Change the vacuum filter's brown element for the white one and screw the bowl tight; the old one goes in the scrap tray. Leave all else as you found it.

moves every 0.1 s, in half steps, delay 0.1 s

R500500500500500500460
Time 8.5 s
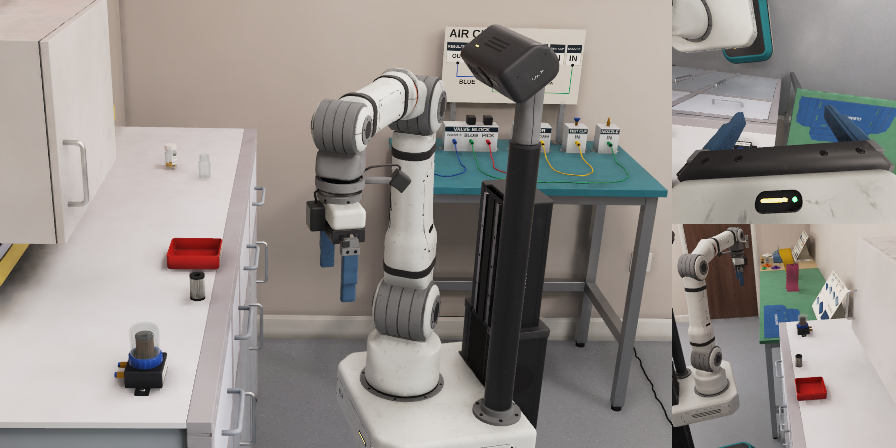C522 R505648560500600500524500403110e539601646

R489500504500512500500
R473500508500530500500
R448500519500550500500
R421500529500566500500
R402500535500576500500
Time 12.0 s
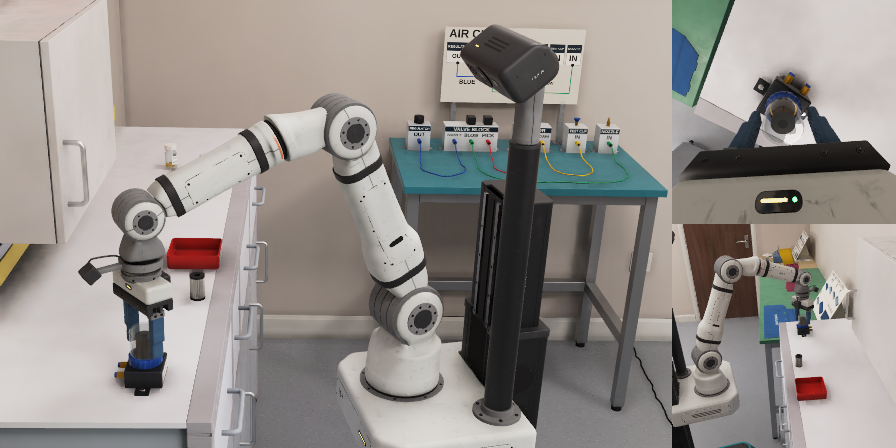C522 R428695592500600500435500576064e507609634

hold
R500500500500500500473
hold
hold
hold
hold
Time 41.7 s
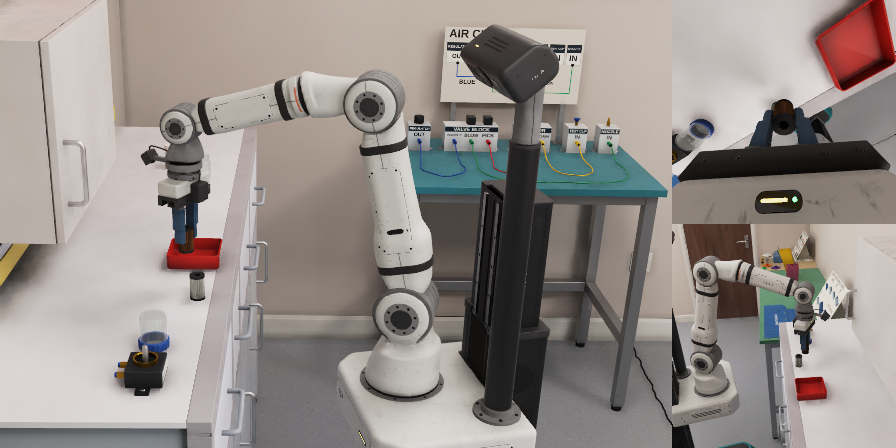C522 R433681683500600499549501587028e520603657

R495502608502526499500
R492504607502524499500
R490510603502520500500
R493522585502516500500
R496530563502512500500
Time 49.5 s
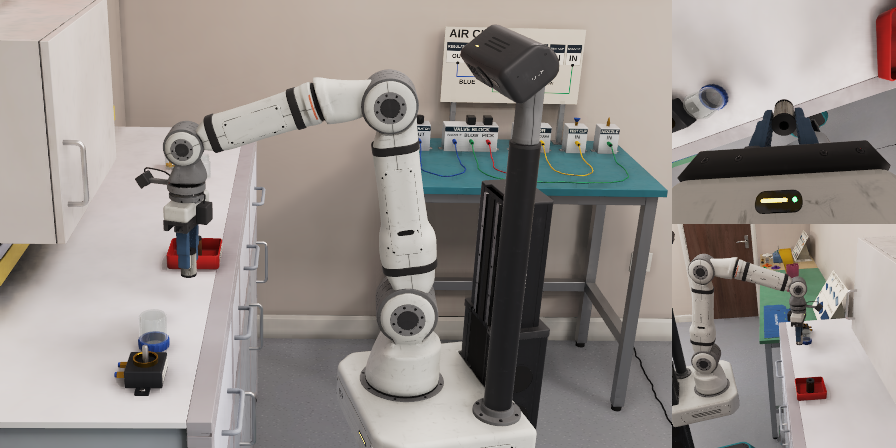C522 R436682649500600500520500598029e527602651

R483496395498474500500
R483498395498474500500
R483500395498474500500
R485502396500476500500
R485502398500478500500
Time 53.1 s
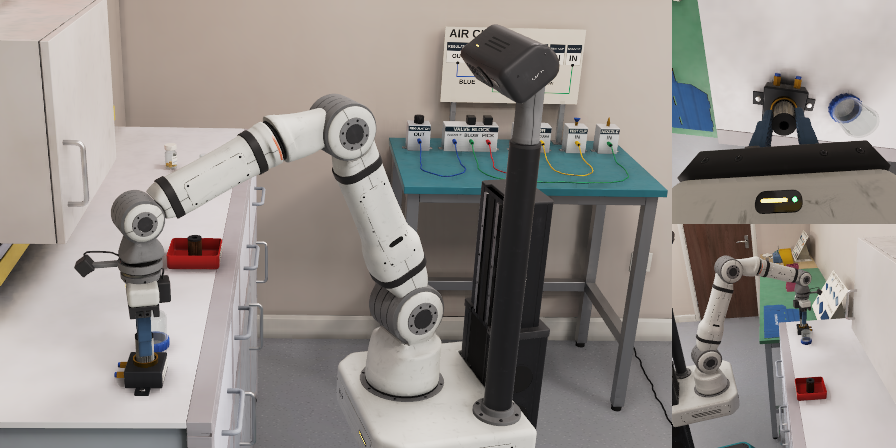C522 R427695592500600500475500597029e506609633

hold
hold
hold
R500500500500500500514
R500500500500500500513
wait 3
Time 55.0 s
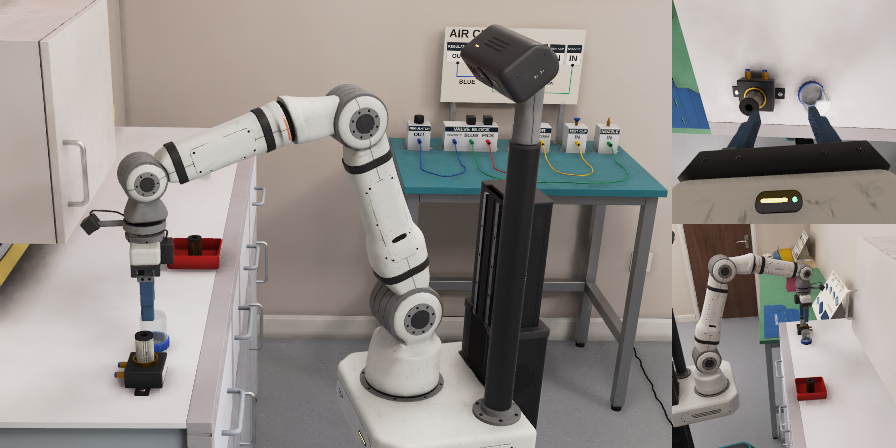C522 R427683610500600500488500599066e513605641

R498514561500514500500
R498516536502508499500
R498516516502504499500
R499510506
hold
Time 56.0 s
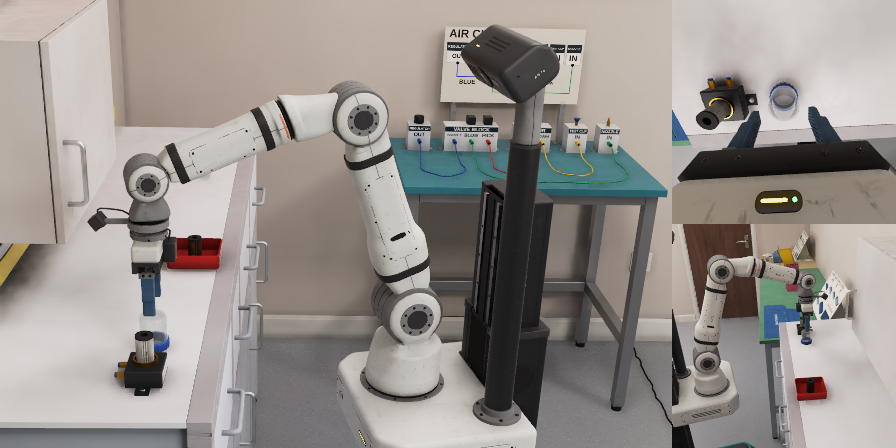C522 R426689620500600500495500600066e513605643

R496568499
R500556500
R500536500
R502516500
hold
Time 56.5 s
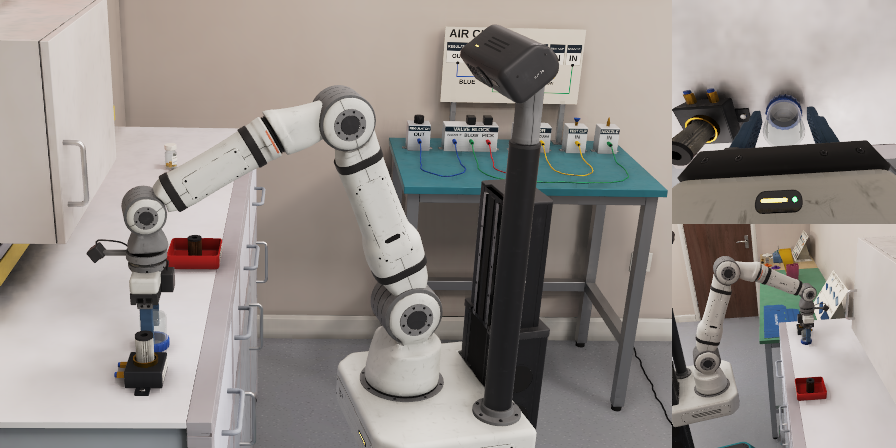C522 R425703620501600500495500600062e507607642

R500498500
R500498500500500502475
hold
hold
hold
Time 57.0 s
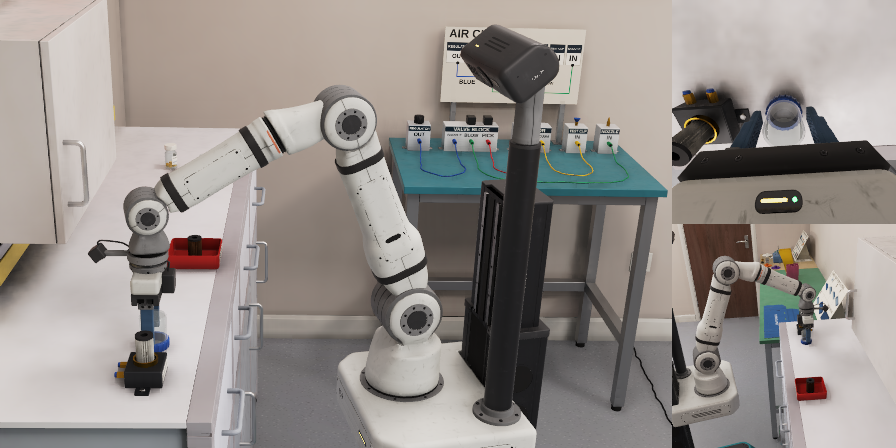C522 R425703620500600500495500600051e508607642

hold
hold
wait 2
R500484500
R500464500
R501436496
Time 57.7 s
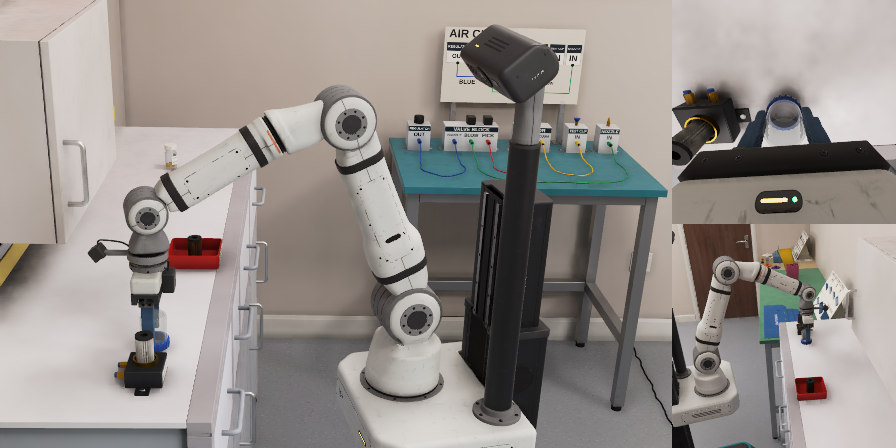C522 R425701620500600500495500600049e509607643

R501414488500498498500
R504410466500492498500
R505420442500486500500
R508444420500482500500
R509468410500480500500
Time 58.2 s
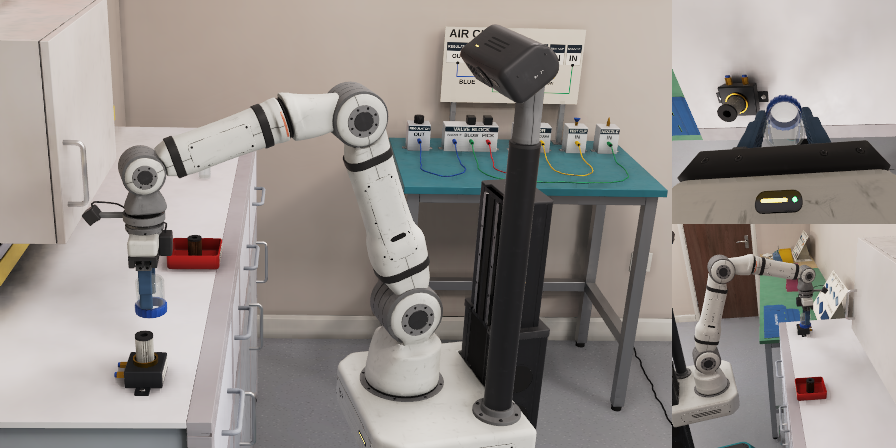C522 R426680610500600500488499599049e512606640

R507492415498482500500
R506506432498486500500
R504514458498490500500
R503516480
R501510494
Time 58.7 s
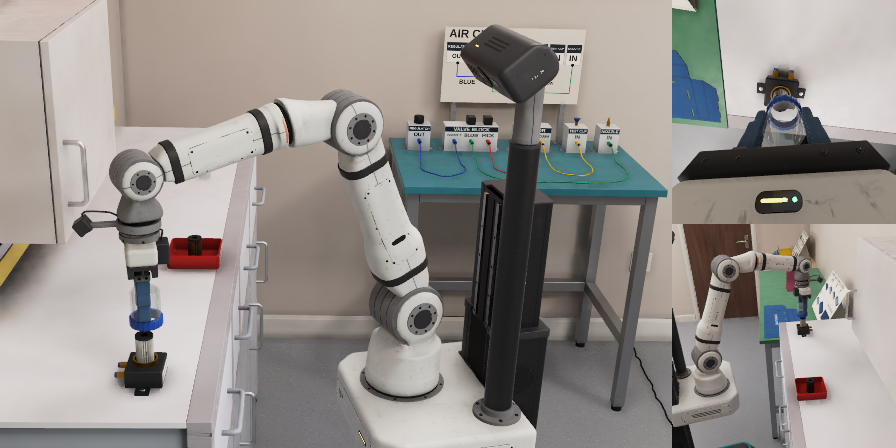C522 R427679593500600500475500597049e509607635

R500504498500500500500
hold
hold
R496512501
R492528498
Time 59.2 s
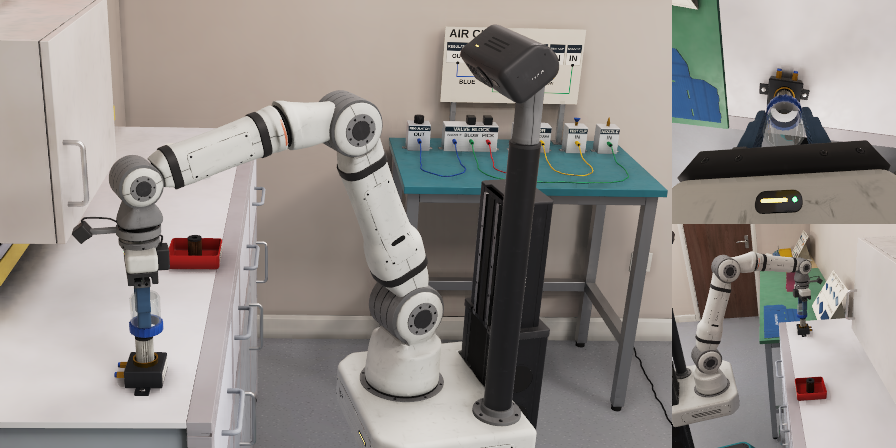C522 R428680592500600500475500597049e509608635

R494546499
R498550500
R500542500
R500528500
R500518500
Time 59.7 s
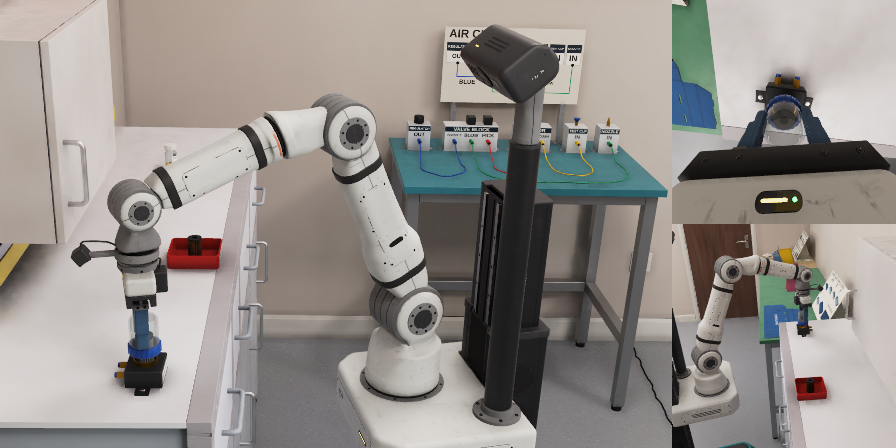C522 R426691592500600500475500597049e506609633

R500510500
R500506500
hold
hold
R500504502500550500500
R499504504500600500500
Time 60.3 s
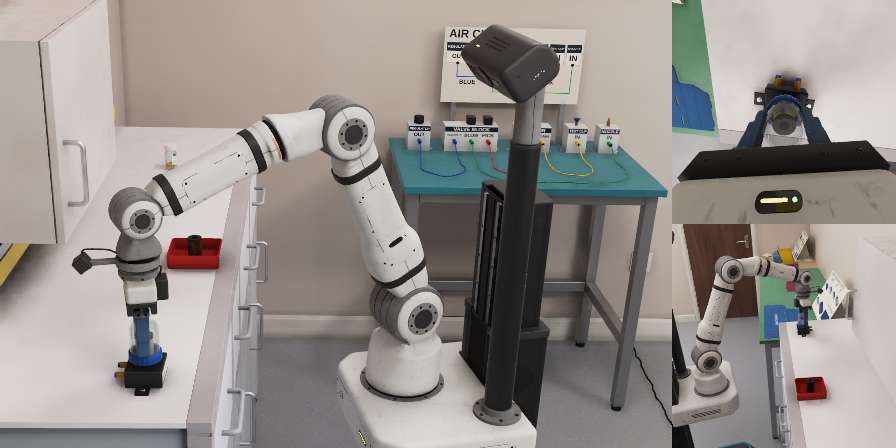C522 R427693592500600500479500598049e506609633

R501504504500618500500
R501504504500620500500
R501504504500620498500
R503504503500620498500
R503504503498622500500
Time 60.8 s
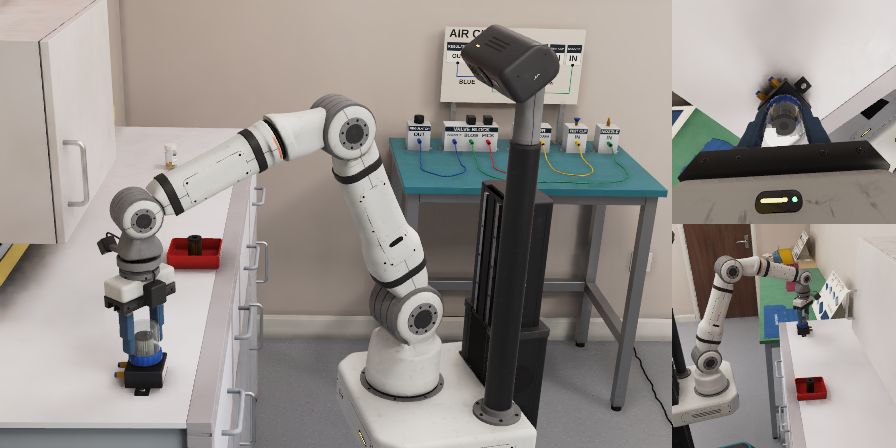C522 R427693593500600500577500564049e507609634

R504504501498622500500
R504504501498620500500
R504504499498620500500
R502504499498622500500
R502504499498622500500
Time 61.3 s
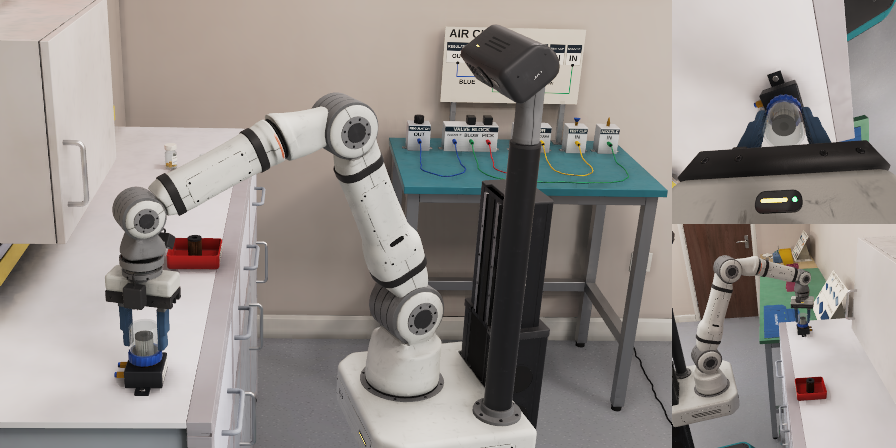C522 R428694593500600501591501458049e507608634

R503504497498620500500
R501504496498620500500
R501502496498620500500
R499502496498622500500
R499502496498622500500
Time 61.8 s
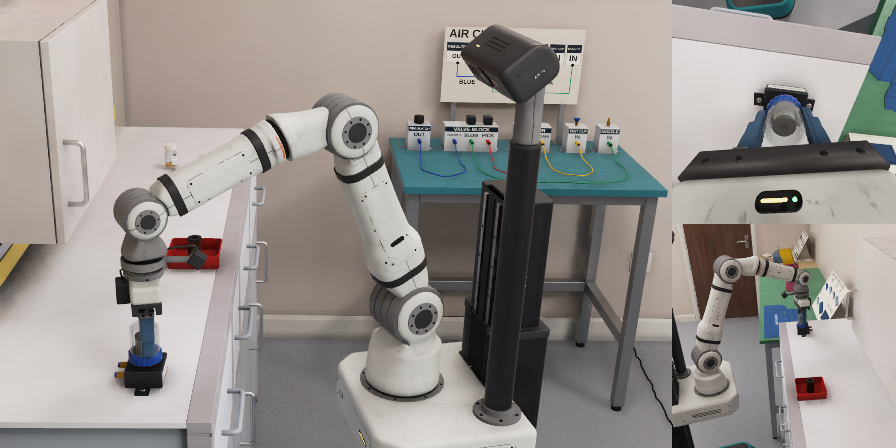C522 R429694592500600501513501401049e507608634

R497502497498620500500
R497502497498620500500
R497502497498620501500
R496502499500620502500
R496502499500616500500
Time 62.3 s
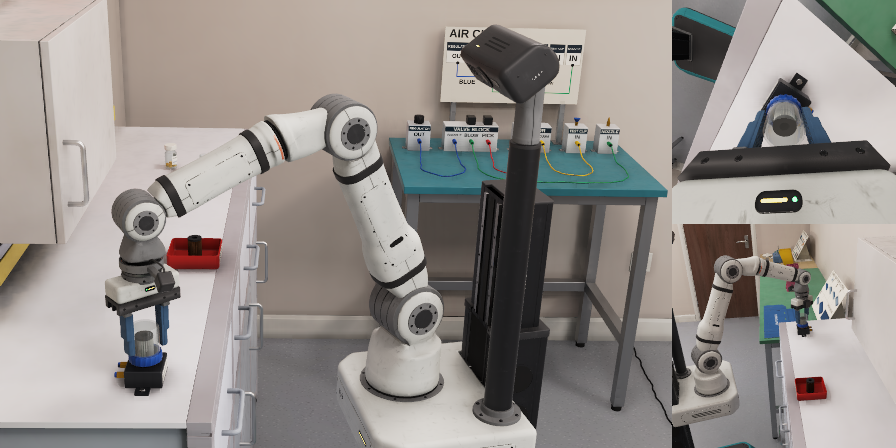C522 R428694591500600500411500455049e507609633

R496502501500588500500
R498502501500558502500
R498502501500544502500
R498502501500540500500
R498502501500540500500
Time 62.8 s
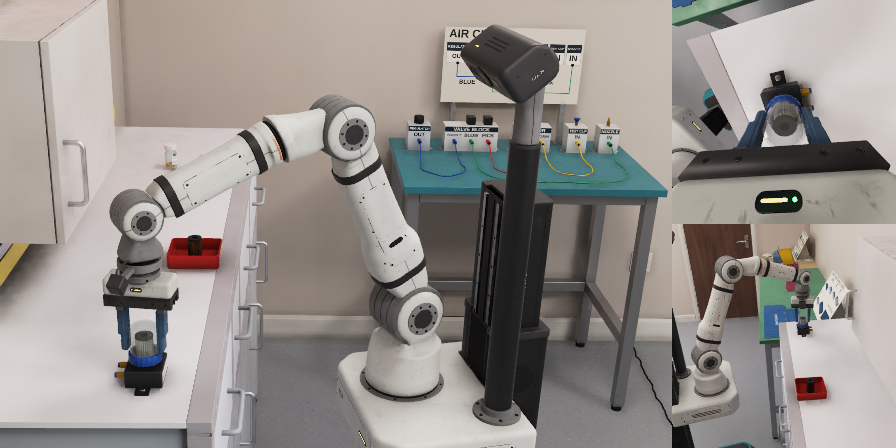C522 R427694591500600500401500516049e506609633

R498502501500540502500
R498502501500540500500
R498502501500540500500
R498502501500540500500
R498502501500540500500
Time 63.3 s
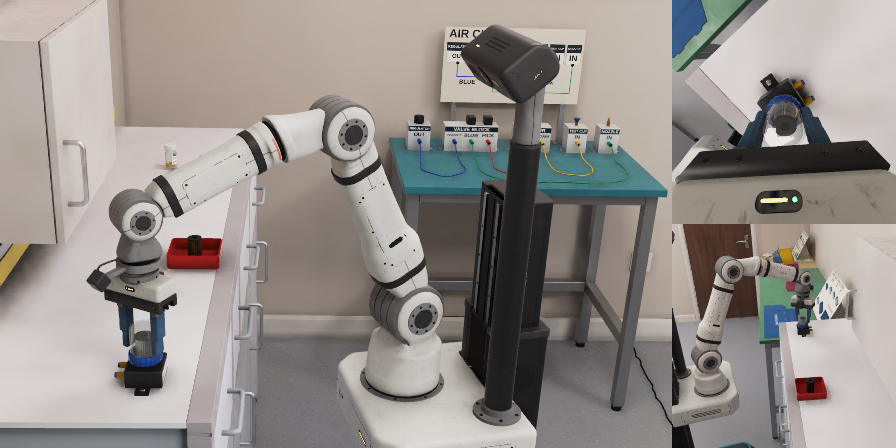C522 R427694591500600500416500554049e506609633

R498502501500540500500
R498502501500538500500
R498502501500524500500
hold
R500502502500502500500
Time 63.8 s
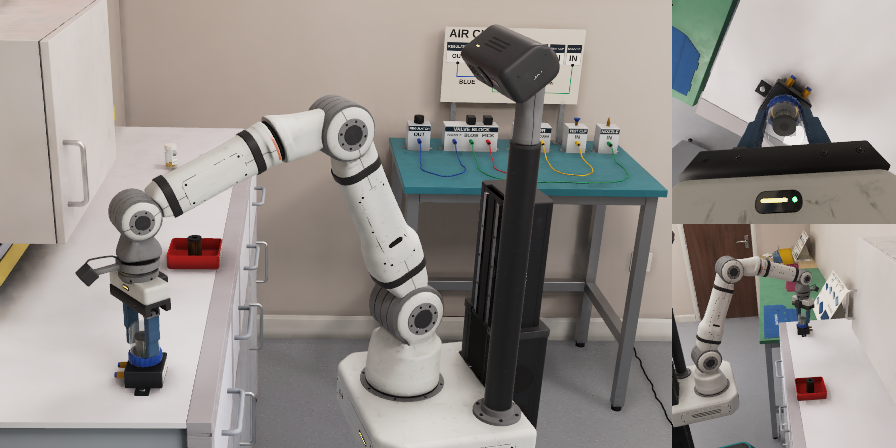C522 R427694591500600500434500575049e506609633

hold
R500500500
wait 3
R500500500500500500514
R500500500500500500509
hold
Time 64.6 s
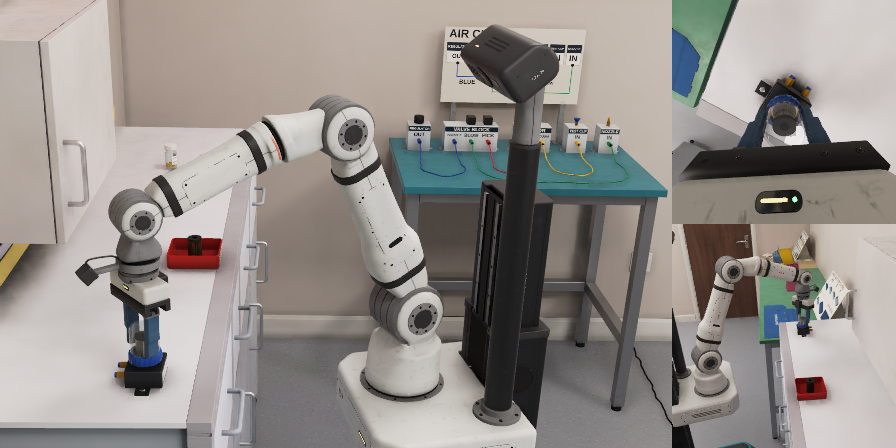C522 R427694591500600500435500576049e506609633

hold
R500500500500496500500
R500500500500460500500
R500500502500414500500
R500500502500388502500
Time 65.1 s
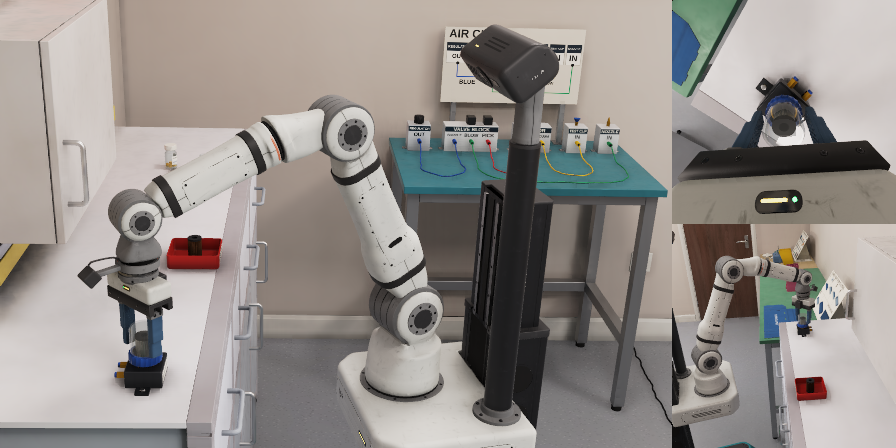C522 R427694591500600500414500552058e506609633

R502500500500382502500
R502500500500380500500
R500500500500380500500
R500500500500380500500
R502500500500380500500
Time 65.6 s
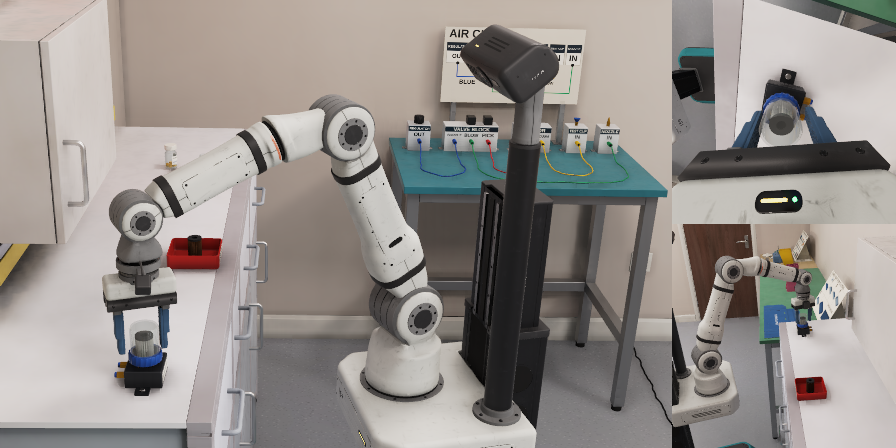C522 R427694592500600500416500445058e506609633

R502500500500382500500
R500500502500382500500
R500498502500380500500
R500498500500380500500
R502500500500382502500
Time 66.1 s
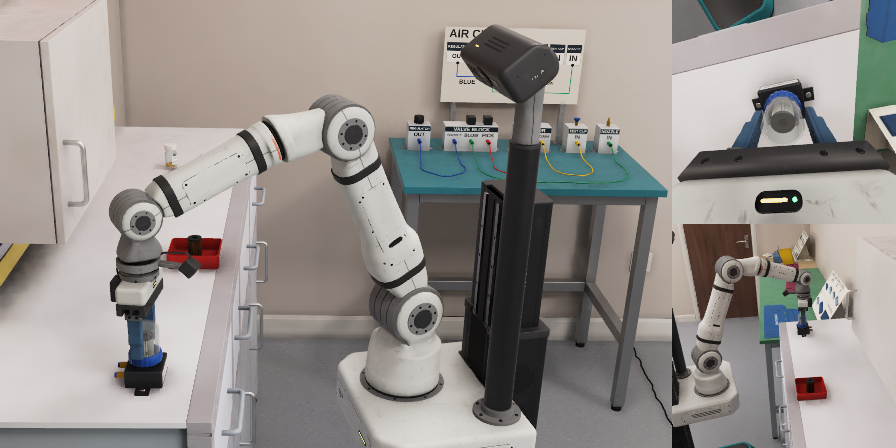C522 R427694592500600500513500401058e506609633

R502500500500382502500
R502500500500380500500
R500500500500380500500
R500500500500380500500
R500498502500382502500
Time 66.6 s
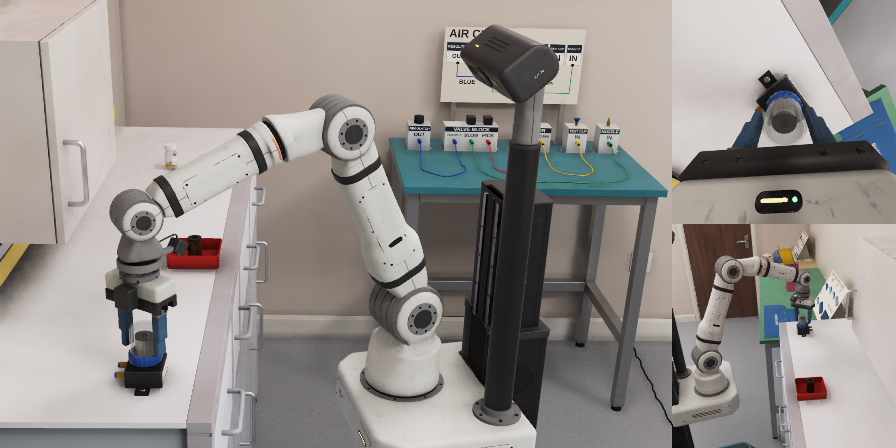C522 R427694592500600500595499469058e506609633

R500500502500382502500
R502500500502380500500
R502500500502380500500
R500500500500382500500
R500498502500382500500
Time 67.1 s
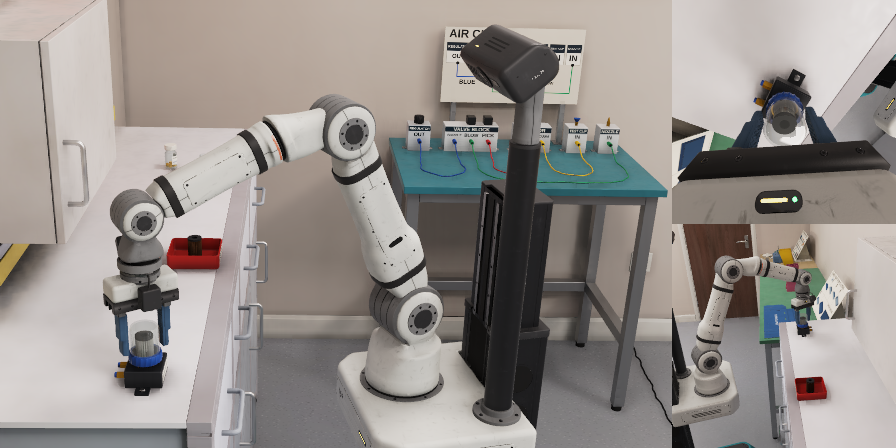C522 R427694592500600500577500563058e506609633

R500498500500380502500
R502500500498380501500
R502500500500384500479
R500500500500422500500
R500500500500468500500
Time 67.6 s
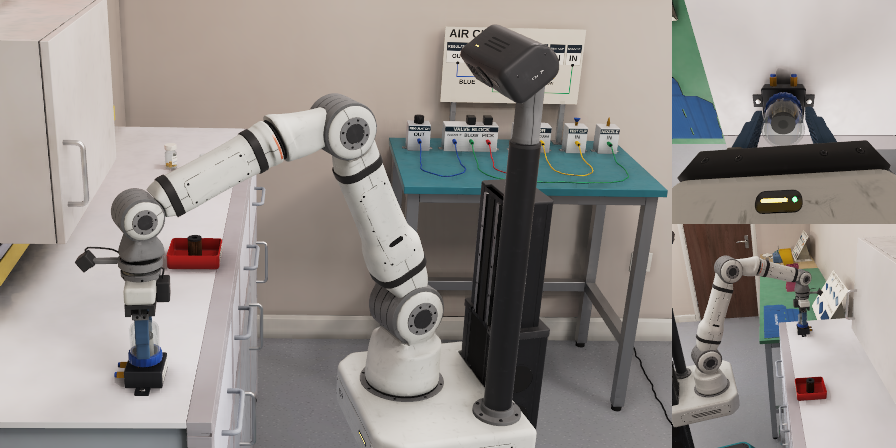C522 R427694592500600500481500598058e507609633

hold
hold
hold
R500498502500504500500
R500498502500542500500
R500500502500588500500
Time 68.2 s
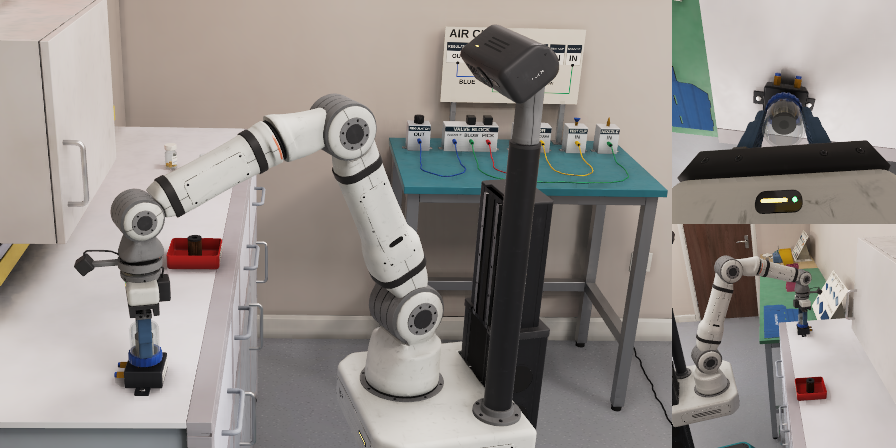C522 R427694592500600500479500598049e507609633

R500500500500612500500
R500500500500620500500
R500500500500620500500
R500500500500618500500
R500500500500618500500
